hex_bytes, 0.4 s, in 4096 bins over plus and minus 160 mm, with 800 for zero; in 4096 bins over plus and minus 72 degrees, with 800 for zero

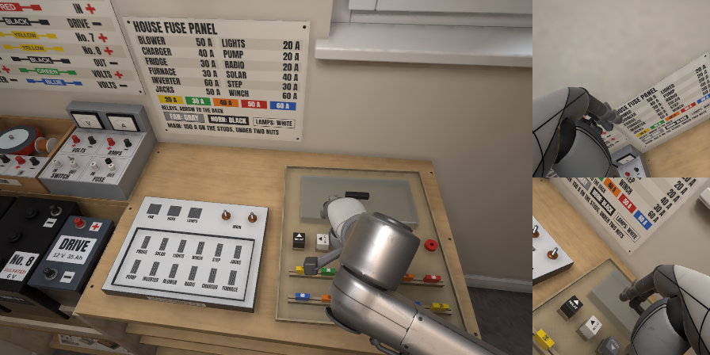R 120 558 310, 8 99 7, -10 -6 99, 104, tips 9 -10 133, 26 112 135, 6 113 135, -11 43 72. L -246 92 437, 0 100 0, -2 0 -100, 104, tips 9 10 133, 25 -112 135, 7 -113 135, -11 -113 131. Base. Camera 711, -2 76 65, 100 3 0

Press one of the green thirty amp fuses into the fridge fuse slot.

81778A85785C8738F7000800800800800800800800800800800800800800800800800800800000800800800800800800800800800800800800800800800
